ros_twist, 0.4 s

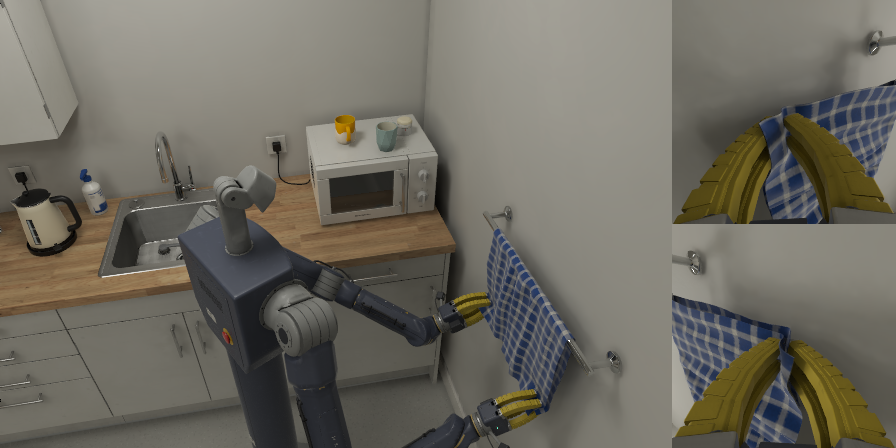R 503 -592 953, 78 -45 43, 37 -21 -90, 1. L 682 -283 961, 79 -45 42, -37 20 91, 1. Camera -364 -940 2176, 46 64 -61, 79 -61 -5

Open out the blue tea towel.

right_twist: {linear: {x: 0.011, y: -0.005, z: -0.030}, angular: {x: 0.00, y: 0.00, z: 0.00}}
right_gripper: {position: 0.001}
left_twist: {linear: {x: 0.013, y: -0.004, z: -0.031}, angular: {x: 0.00, y: 0.00, z: 0.00}}
left_gripper: {position: 0.002}
